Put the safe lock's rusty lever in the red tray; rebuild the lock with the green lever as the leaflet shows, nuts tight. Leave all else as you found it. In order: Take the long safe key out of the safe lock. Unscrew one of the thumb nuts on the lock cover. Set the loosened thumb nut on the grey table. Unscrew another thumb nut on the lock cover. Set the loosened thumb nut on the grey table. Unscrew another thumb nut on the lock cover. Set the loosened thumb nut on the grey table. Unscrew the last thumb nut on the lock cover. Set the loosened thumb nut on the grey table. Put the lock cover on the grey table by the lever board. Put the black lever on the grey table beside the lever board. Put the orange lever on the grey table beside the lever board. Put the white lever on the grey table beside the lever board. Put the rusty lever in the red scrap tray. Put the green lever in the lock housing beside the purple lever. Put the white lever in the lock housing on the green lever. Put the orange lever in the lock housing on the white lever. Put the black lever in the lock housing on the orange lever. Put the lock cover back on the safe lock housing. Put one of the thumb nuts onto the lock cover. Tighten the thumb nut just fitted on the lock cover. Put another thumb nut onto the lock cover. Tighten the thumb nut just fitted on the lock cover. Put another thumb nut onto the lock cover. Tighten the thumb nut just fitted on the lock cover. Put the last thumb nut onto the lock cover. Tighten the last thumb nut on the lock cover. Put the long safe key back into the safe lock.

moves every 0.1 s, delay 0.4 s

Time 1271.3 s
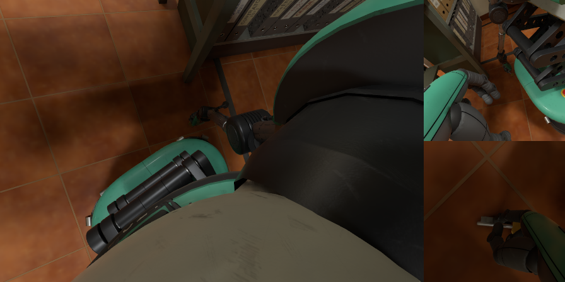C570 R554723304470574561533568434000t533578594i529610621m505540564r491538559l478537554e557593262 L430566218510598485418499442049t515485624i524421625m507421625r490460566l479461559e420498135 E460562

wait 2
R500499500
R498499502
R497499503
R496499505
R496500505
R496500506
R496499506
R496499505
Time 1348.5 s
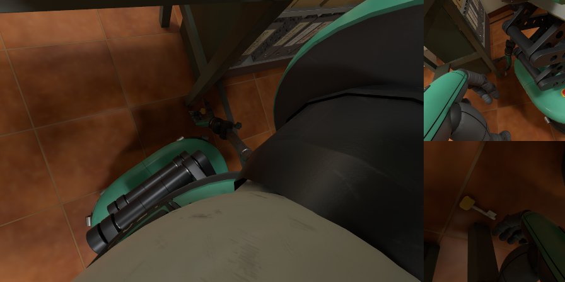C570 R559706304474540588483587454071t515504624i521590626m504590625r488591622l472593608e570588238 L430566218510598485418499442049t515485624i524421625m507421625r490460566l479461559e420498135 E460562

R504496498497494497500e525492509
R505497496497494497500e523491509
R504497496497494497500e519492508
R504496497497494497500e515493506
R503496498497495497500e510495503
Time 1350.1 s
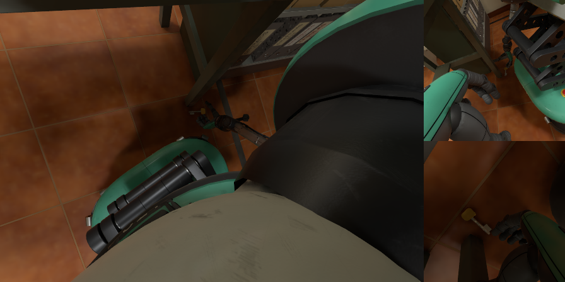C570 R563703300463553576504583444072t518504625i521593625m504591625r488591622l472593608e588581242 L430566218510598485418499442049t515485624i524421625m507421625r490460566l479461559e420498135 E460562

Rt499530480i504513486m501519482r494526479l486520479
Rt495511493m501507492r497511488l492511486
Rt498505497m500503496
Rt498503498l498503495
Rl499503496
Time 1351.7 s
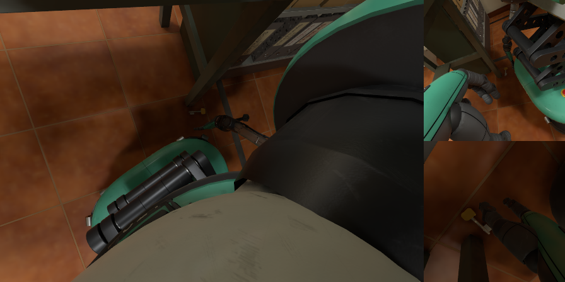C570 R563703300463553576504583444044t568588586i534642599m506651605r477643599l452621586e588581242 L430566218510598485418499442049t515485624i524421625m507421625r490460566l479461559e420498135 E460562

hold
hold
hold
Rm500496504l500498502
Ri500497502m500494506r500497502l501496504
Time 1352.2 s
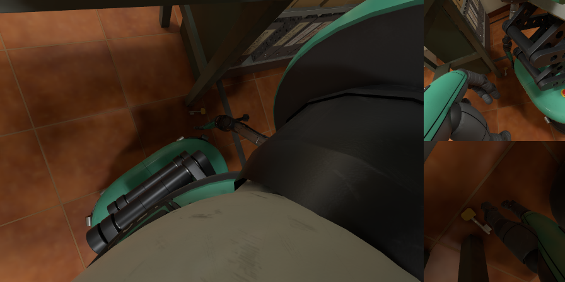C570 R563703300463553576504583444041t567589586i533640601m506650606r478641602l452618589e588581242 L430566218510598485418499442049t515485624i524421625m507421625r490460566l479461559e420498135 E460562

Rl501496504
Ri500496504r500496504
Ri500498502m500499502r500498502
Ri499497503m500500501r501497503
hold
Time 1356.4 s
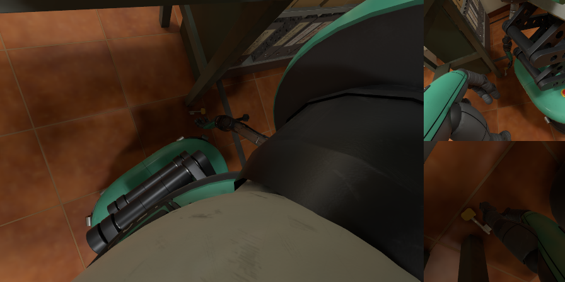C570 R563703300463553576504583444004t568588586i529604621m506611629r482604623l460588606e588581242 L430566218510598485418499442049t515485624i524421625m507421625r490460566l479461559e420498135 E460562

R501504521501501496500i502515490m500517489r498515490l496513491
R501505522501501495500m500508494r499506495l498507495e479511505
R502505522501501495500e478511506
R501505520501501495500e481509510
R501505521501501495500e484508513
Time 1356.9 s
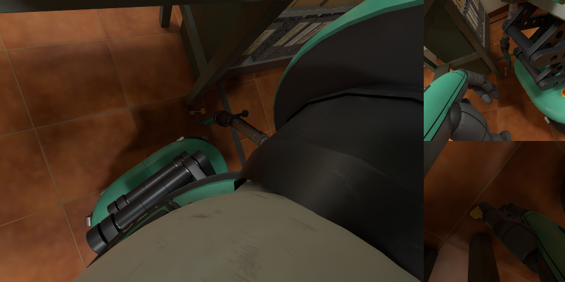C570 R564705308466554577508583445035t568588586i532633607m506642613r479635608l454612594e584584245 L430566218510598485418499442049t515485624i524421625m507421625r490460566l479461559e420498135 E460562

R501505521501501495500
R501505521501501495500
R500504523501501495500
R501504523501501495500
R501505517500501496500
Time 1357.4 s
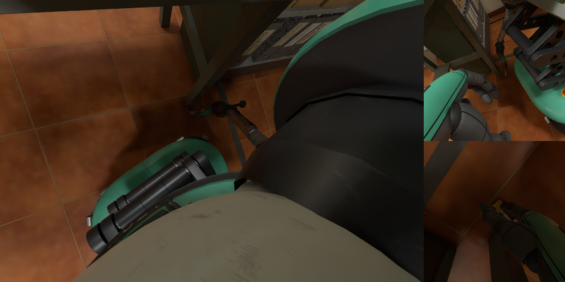C570 R565708319472555578515583446037t568588586i533635605m506645611r478636606l453615592e574589250 L430566218510598485418499442049t515485624i524421625m507421625r490460566l479461559e420499135 E460562

R501505510
R500505505500500499500
R500505502
R499506500
R500507499
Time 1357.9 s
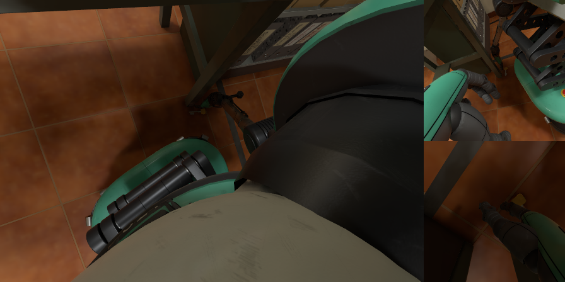C570 R565710328477556579520583447037t568588586i533635605m506645611r478636606l453615592e568591259 L430566218510598485418499442049t515485624i524421625m507421625r490460566l479461559e420498135 E460562

R498508500501500500500
R500507501
R502505500500500499500
R503503498499500499500
R502502494
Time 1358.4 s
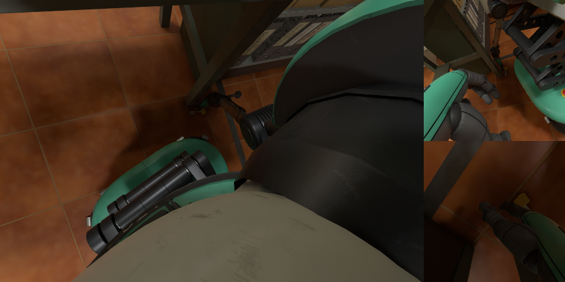C570 R564714329477556580520583448037t568588586i533635605m506645611r478636606l453615592e565591267 L430566218510598485418499442049t515485624i524421625m507421625r490460566l479461559e420499135 E460562

R502501492499500500500
R503501491498500500500
R503501491
R504501491498501500500
R503501491498501501500
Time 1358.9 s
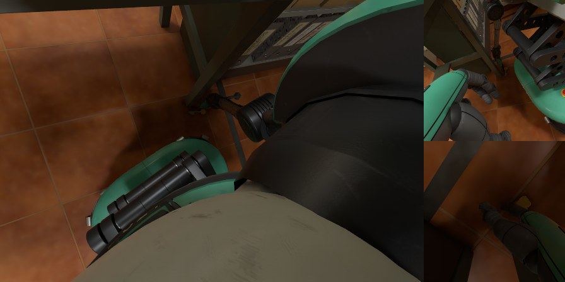C570 R566715327478556580521582447037t568588586i533635605m506644611r478636606l453615592e564591269 L430566218510598485418499442049t515485624i524421625m507421625r490460566l479461559e420498135 E460562

R502500492498501501500
R502501491497501500500
R501501491
R500501491498500500500
R499501491497501501500
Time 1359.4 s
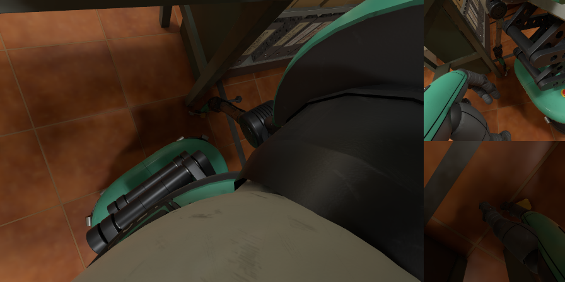C570 R567716322478559578520581444037t568588586i533635605m506644611r478636606l453615592e566591265 L430566218510598485418499442049t515485624i524421625m507421625r490460566l479461559e420499135 E460562

R499500492497501501500
R498500492497501500500
R498501491
R497501491498501500500
R497501492497501500500
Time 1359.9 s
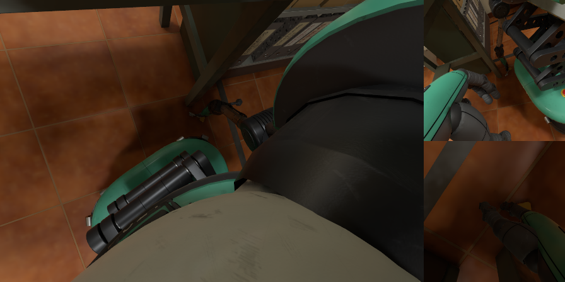C570 R567717318479563575519578440037t568588586i533635605m506644611r478636606l453615592e567591262 L430566218510598485418499442049t515485624i524421625m507421625r490460566l479461559e420499135 E460562

hold
R499500498
hold
hold
hold
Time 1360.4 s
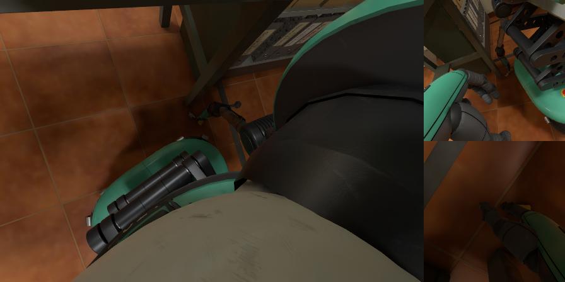C570 R566718314480566572518575436037t568588586i533635605m506644611r478636606l453615592e566591259 L430566218510598485418499442049t515485624i524421625m507421625r490460566l479461559e420499135 E460562

R497499504501500501500
R493498508
R491498509
R490499507501500500500
R490499505
R490500503
R490500502
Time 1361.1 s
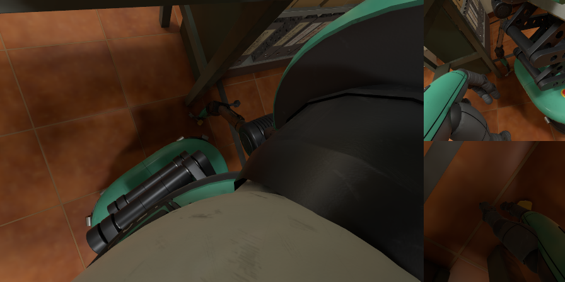C570 R563717316479565573517576437037t568588586i533635605m506644611r478636606l453615592e565592259 L430566218510598485418499442049t515485624i524421625m507421625r490460566l479461559e420499135 E460562

R491501500
R493501497
R494500494
R495500494
R494500495499500500500
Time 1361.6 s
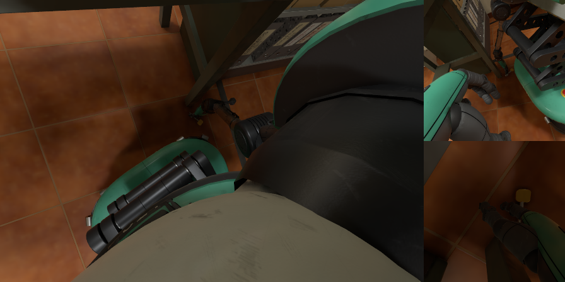C570 R558717318479565573518576438037t568588586i533635605m506644611r478636606l453615592e562592260 L430566218510598485418499442049t515485624i524421625m507421625r490460566l479461559e420498135 E460562

R494500495
R495500494499500500500e492501494
R496500493
R496500493499500500500
R499501493
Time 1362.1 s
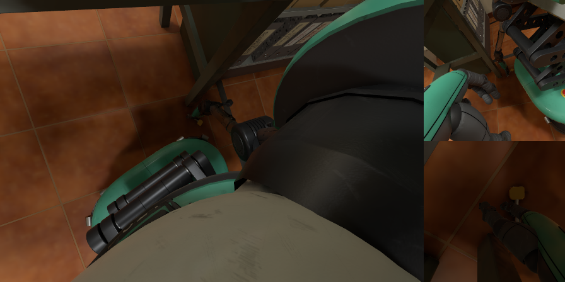C570 R555717315479565573518576437037t568588586i533635605m506644611r478636606l453615592e560592257 L430566218510598485418499442049t515485624i524421625m507421625r490460566l479461559e420499135 E460562

R499501493499500499500
R500500492
R502500492499500500500
R503500492498500500500
R503500494
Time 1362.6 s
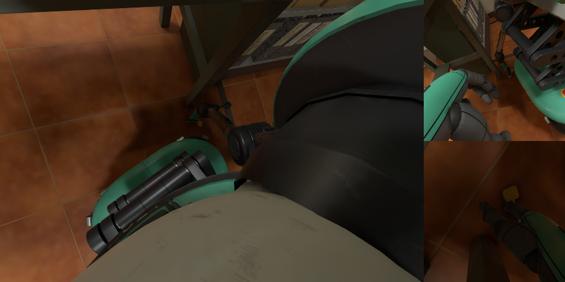C570 R554718311480567572518574436037t568588586i533635605m506644611r478636606l453615592e558593254 L430566218510598485418499442049t515485624i524421625m507421625r490460566l479461559e420499135 E460562

R504500494
R505500494499500500500
R506500495
R507500496499500500500
R508500496
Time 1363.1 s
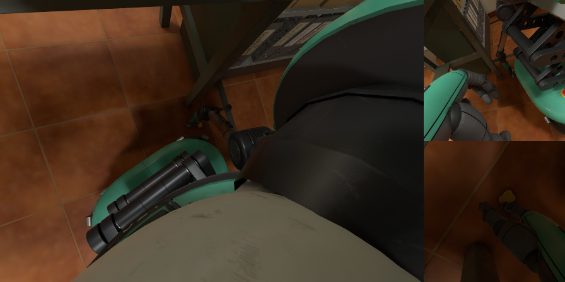C570 R555718307480568570519573434037t568588586i533635605m506644611r478636606l453615592e559592252 L430566218510598485418499442049t515485624i524421625m507421625r490460566l479461559e420499135 E460562

R507500497499500499500
hold
hold
hold
R499500499500497500500i500501499l500501499
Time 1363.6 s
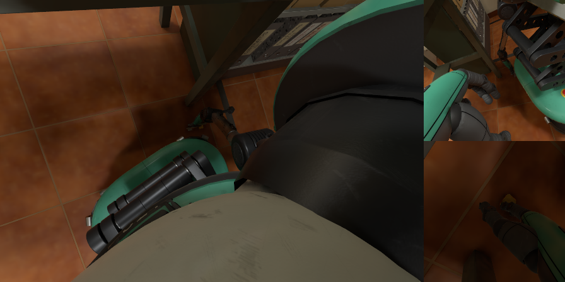C570 R559718305480570569519572433037t568588586i533635605m506644611r478636606l453615592e560592251 L430566218510598485418499442049t515485624i524421625m507421625r490460566l479461559e420499135 E460562

R498499499500495499500i500499500m500498502r500498502l500499500
R497499498499493499500t498501500i500496503m500493505r501494505l501497503
R496499499499492499500t496503499i499493505m500491506r501492506l502495504
R496498499500492498500t495504499i498489508m500487509r502489508l502492506
R496498499500492498500t495504498i498488508m500485509r502488507l502493505
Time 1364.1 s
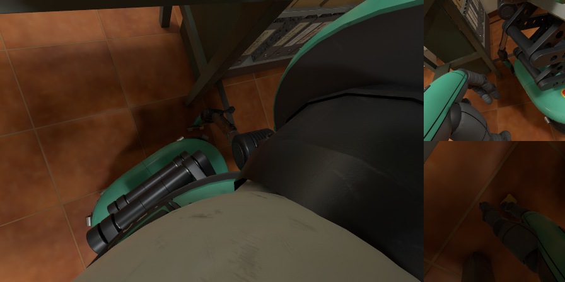C570 R559718305479570568522571434037t568588586i533635605m505644612r478636606l453615592e561592250 L430566218510598485418499442049t515485624i524421625m507421625r490460566l479461559e420499135 E460562

R495499499499492499500i499490506m500488507r501490505l502493504
R496499500499492499500t497501499i499492504m500492503r501493503l501495503
R496499499499493499500t497501499m500495502r500494503l501496502
R496499498499493498500t507495502i499496502m500499500r500496502l501495502
R496499499500492498500i500499500m500499500r500499500l500499500
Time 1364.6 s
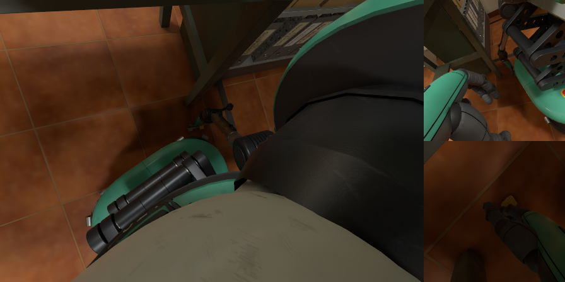C570 R556718304471572563533570437015t562593584i531620615m505624624r481619617l456605599e561592250 L430566218510598485418499442049t515485624i524421625m507421625r490460566l479461559e420499135 E460562

R495499499500492499500t506496502i500498501m500498500r500499500l500498501
R496499499499492499500t500501500i500495502m500495502r501495502l501496502
R496499499499492499500t496503499i499492503m500490503r501491503l502493503
R497499499499493499500i498489503m500486504r502488504l503492503
R498499499500495499500i498489503m500486503r501488503l503492503
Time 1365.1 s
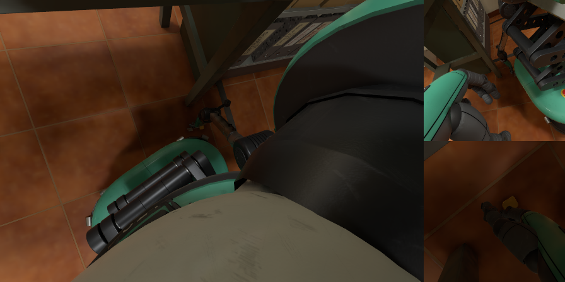C570 R554717303464573558544568441013t567589586i530615618m505620626r481614619l457600602e562592249 L430566218510598485418499442049t515485624i524421625m507421625r490460566l479461559e420499135 E460562

R499500499500497499500t497501499i499490502m500488502r501490502l502493502
Rt505496502i500502499m500506499r500503499l500498500
Rt506496502i501505499
Rm500509498
hold
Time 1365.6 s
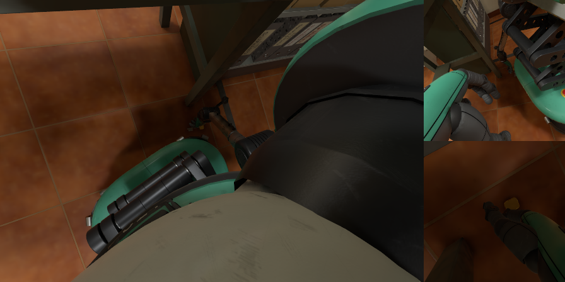C570 R552717302460574553551567446000t563592585i528599622m505601630r483598624l461588606e563592249 L430566218510598485418499442049t515485624i524421625m507421625r490460566l479461559e420499135 E460562

B491496500
B477491500
B467487499
B467487499
B476491500
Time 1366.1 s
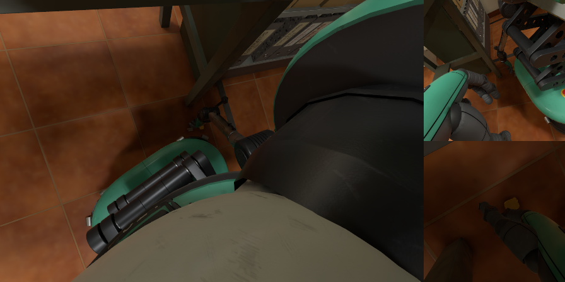C570 R553717302460575553552566446005t569588587i529604621m505611628r483604623l460588606e563591249 L430566218510598485418500442049t515485624i524421625m507421625r490460566l479461559e421498135 E460562

hold
hold
hold
hold
hold
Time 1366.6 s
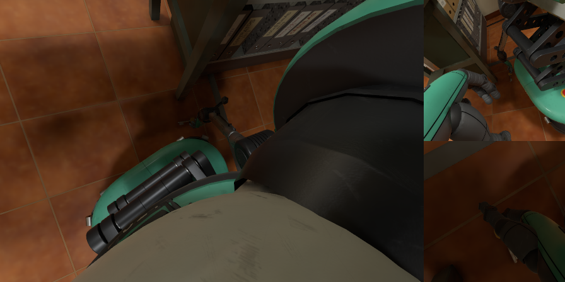C571 R551718303459574553551567446005t569588587i529604621m505611628r483604623l460588606e562592250 L430566218510598485418499442049t515485624i524421625m507421625r490460566l479461559e419499136 E460562

hold
hold
hold
hold
R499500499500497500500
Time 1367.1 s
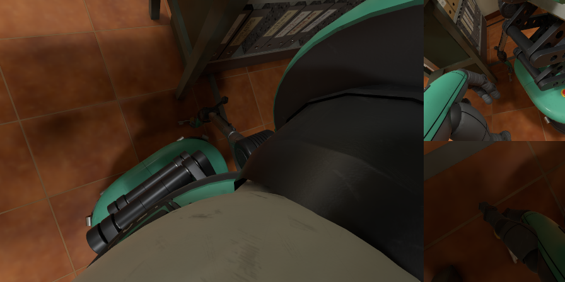C570 R552717302460575553551566446005t569588587i529604621m505611628r483604623l460588606e562592249 L430566218510598485418499442049t515485624i524421625m507421625r490460566l479461559e420499135 E460562

R498501499501494500500
R497501498501491499500
R496500498501489499500
R495501497501488499500
R495501497501488499500
R495502498501488499500
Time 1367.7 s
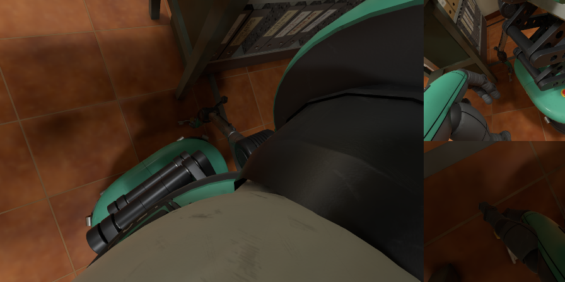C570 R551718302457574551554567449005t569588587i529604621m505611628r483604623l460588606e563592249 L430566218510598485418499442049t515485624i524421625m507421625r490460566l479461559e420499135 E460562

R496502497501488499500
R496501497502488500500
R496501497502488500500
R495501497501488499500
R494501497501488499500
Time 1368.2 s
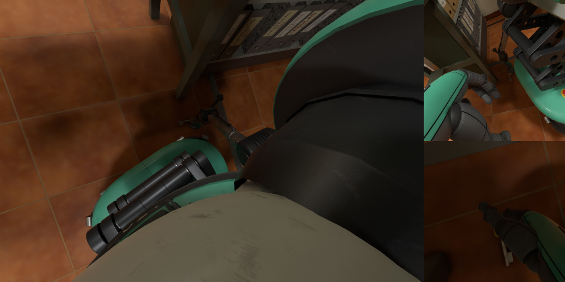C570 R548719300448574542565566464005t569588587i529604621m505611628r483604623l460588606e564591251 L430566218510598485418499442049t515485624i524421625m507421625r490460566l479461559e420499135 E460562

R495501497501489499500
R495501497501489499500
R495501498501488499500
R496501498501488499500
R495501498501488499500
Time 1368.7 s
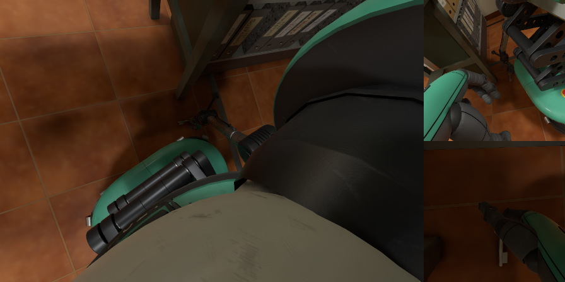C570 R545719298441574532572566481005t569588587i529604621m505611628r483604623l460588606e565591252 L430566218510598485418499442049t515485624i524421625m507421625r490460566l479461559e420499135 E460562

R495501498501488499500
R495501498501488500500
R494501497502488500500
R494502497502488499500
R494502496501488499500
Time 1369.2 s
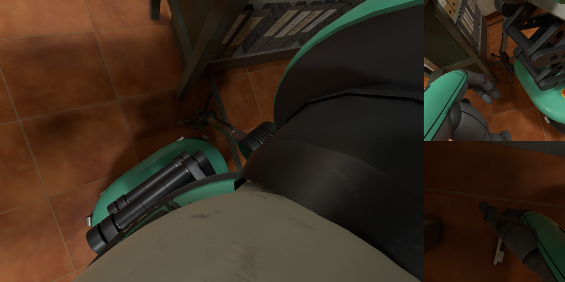C570 R542720296437575520576565498005t569588587i529604621m505611628r483604623l460588606e566591254 L430566218510598485418499442049t515485624i524421625m507421625r490460566l479461559e420499135 E460562

R494502497501488499500
R495501498501489499500
R496500499501491499500
R497500498500494500500
R498500499500497500500
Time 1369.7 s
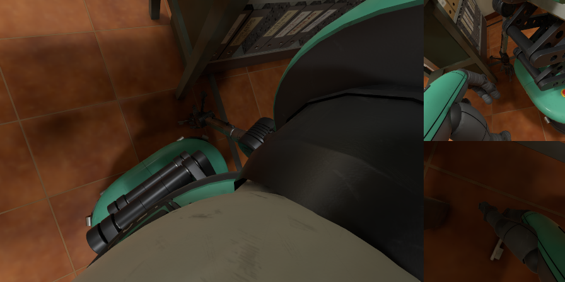C570 R540721294434575507575564517005t569588587i529604621m505611628r483604623l460588606e565591256 L430566218510598485418499442049t515485624i524421625m507421625r490460566l479461559e420499135 E460562

hold
hold
hold
R500502500
R500503500
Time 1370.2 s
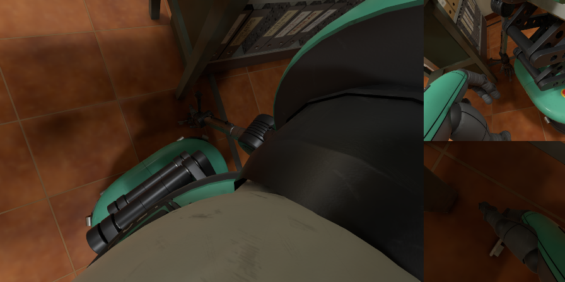C570 R538721293435576500573563526005t569588587i529604621m505611628r483604623l460588606e565591258 L430566218510598485418499442049t515485624i524421625m507421625r490460566l479461559e420499135 E460562

R500503500
R500503500
R500503499
R499503500
R498503500
R497503499m500504499
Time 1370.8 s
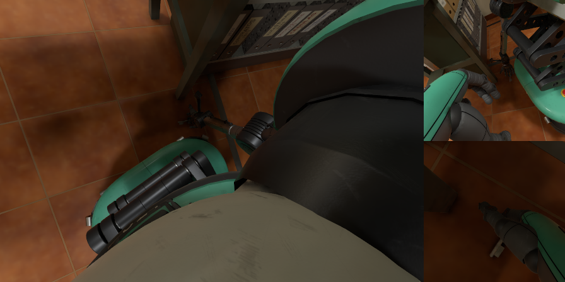C570 R538723293435576500573563526005t569588587i529604621m505610629r483604623l460588606e563592260 L430566218510598485418499442049t515485624i524421625m507421625r490460566l479461559e420499135 E460562

Rm500507499
Rm500509499
Rm499512498
Rm499514498
R494500498m500508499
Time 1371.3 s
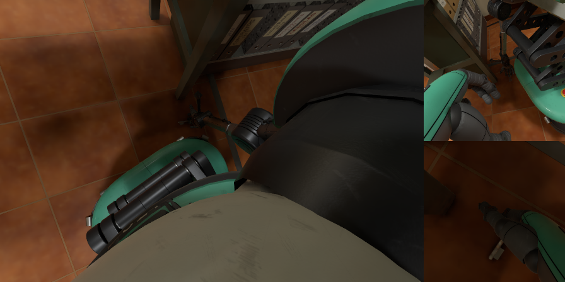C570 R539724293436577500575561526001t569588587i529604621m506604629r483604623l460588606e561592262 L430566218510598485418500442049t515485624i524421625m507421625r490460566l479461559e420499136 E460562

Rt504490506i499500501m500508499
Rt503461524i496501502m499507498l500502500
Rt480429536i494499503m499506497r502503499l503506500
Rt449416529i494498503m498505497r502503499l507511499
Rt452438513i496500501m498504497r502503499l509510498
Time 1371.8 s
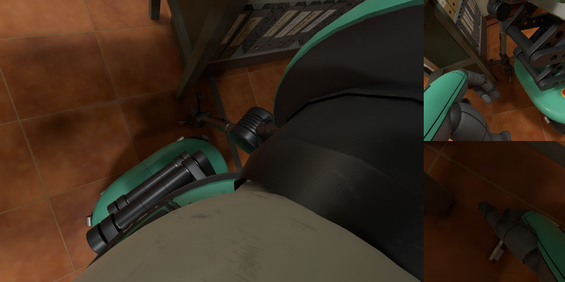C570 R539724294437578501575561526001t569588587i529604621m506602630r483603623l460588606e560592262 L430566218510598485418500442049t515485624i524421625m507421625r490460566l479461559e420499136 E460562

Rt465466499r502503499l509508497
Rr503503499l505504498
Rt492496499m499503499
Rm499504499r504503500
Rm498504499r505503500
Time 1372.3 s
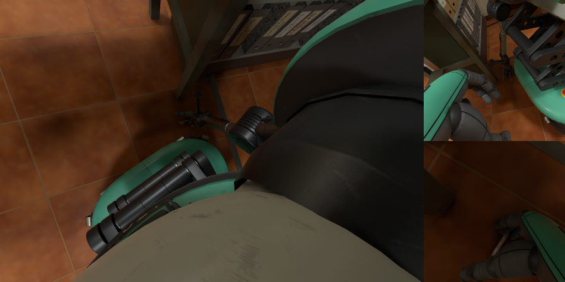C570 R539724293437577500575561526094t526495625i521605624m505604626r484605622l468601604e560592262 L430566218510598485418500442049t515485624i524421625m507421625r490460566l479461559e420499135 E460562

R497497499r505503500
R496496499r505503499
R498494499r505502499
R499493500
R501492500m498500500
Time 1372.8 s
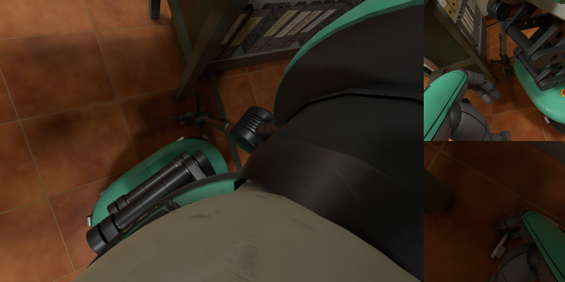C570 R539724293437577500575561526096t515488623i521606624m504606625r486606622l472604602e561592262 L430566218510598485418500442049t515485624i524421625m507421625r490460566l479461559e420499135 E460562

R501493500r503498500e513497495
R501495500m497499500e510498497
R500497500r503497501
Rr502497501
Rm497500501
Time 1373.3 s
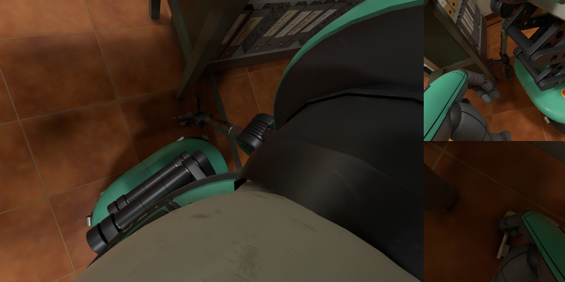C570 R538721293435576500573563526096t515488623i521606624m505608625r488610621l472604602e567591257 L430566218510598485418499442049t515485624i524421625m507421625r490460566l479461559e420499135 E460562

hold
hold
Rm497500500r503497501
hold
hold
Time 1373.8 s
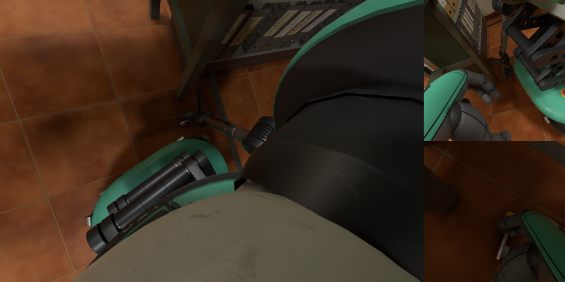C570 R538720293435576500573563526096t515488623i521606624m504606625r488608621l472604602e568591256 L430566218510598485418499442049t515485624i524421625m507421625r490460566l479461559e420499135 E460562

Rm497501499
hold
Rr502498500
hold
hold
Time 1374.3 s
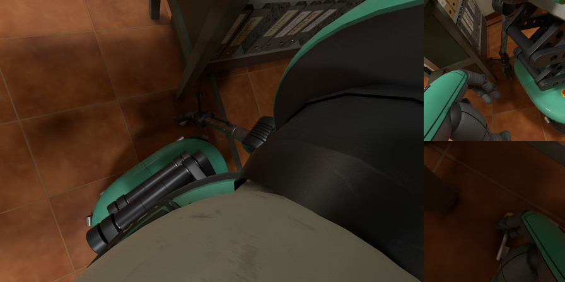C570 R538720293435576500573563526096t515488623i521606624m504606626r488607622l472604602e568591256 L430566218510598485418499442049t515485624i524421625m507421625r490460566l479461559e420499135 E460562

Rm497502500r503498500
hold
hold
hold
hold
